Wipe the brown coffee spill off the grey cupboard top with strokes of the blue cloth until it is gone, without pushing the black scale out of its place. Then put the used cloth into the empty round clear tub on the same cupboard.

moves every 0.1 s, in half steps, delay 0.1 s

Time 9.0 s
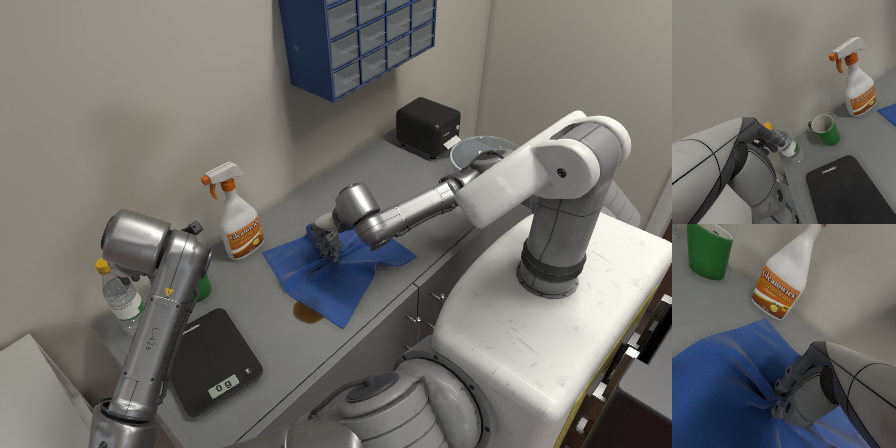C542 R474726463506600493432510573003t516536635i526554636m506557636r489552631e573681476 L403667394500600498570499428104t509510633i525388635m507387635r489387631e413669306

R430504418489500492500t505541481
R438504414489500490500t505541481
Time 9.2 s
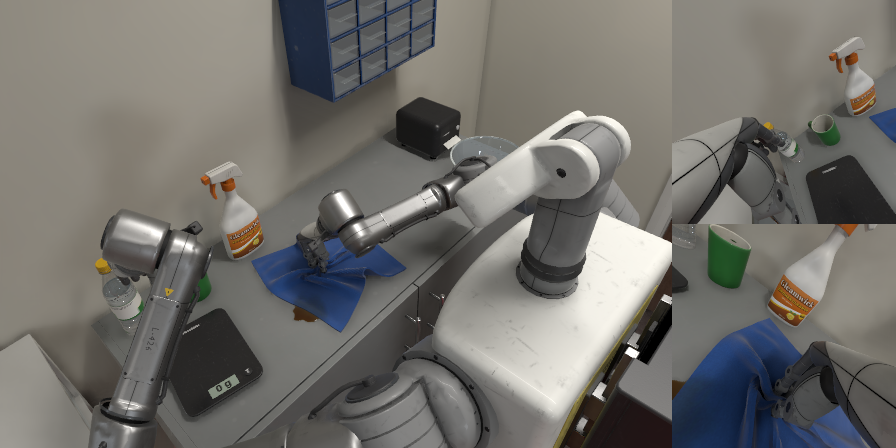C542 R466726455509599489432514572003t516536635i526554636m505556636r489552631e563682473 L403667394500600498570499428104t509510633i525388635m507387635r489387631e413669306

R455502409489500490500t505541481
R489500406489500490500t505541481
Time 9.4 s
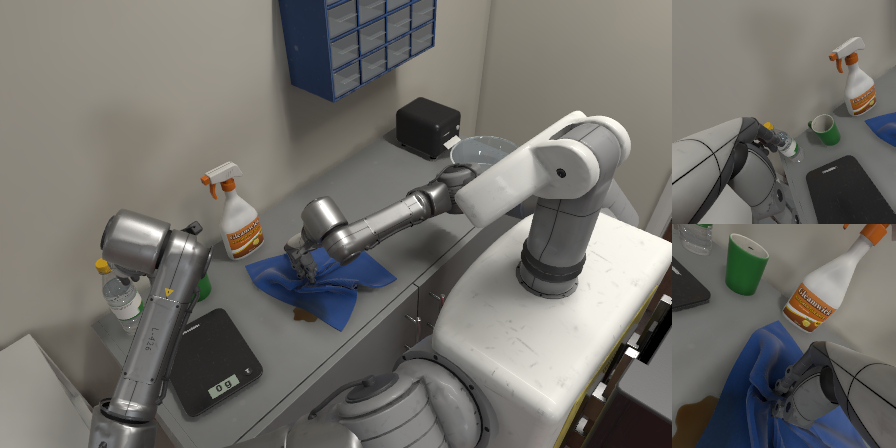C542 R461726446513598485433520571003t516536635i526554636m505556636r489552631e554683469 L403667394500600498570499428104t509510633i525388635m507387635r489387631e413669306

R522496406491500491500t505541481
R547492407495500494500t505541481
